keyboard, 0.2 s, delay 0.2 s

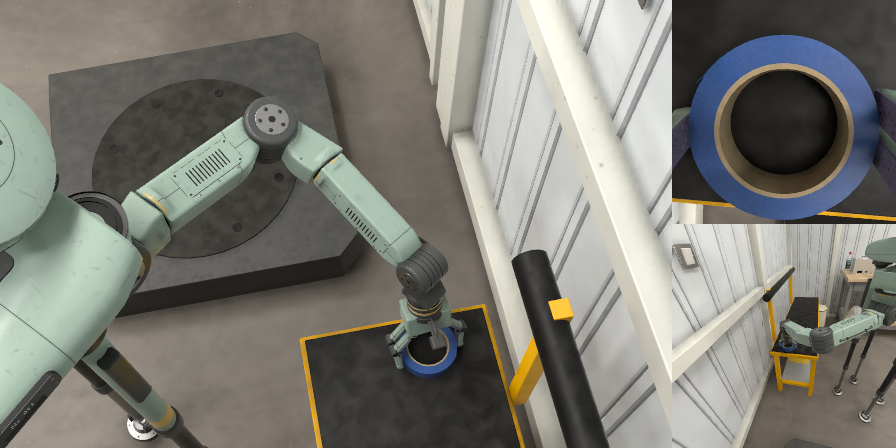R 98 1574 530, 7 96 -26, -97 0 -26, 111. Camera 2206, -5 89 46, 100 5 0

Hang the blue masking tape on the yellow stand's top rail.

> r24 x11
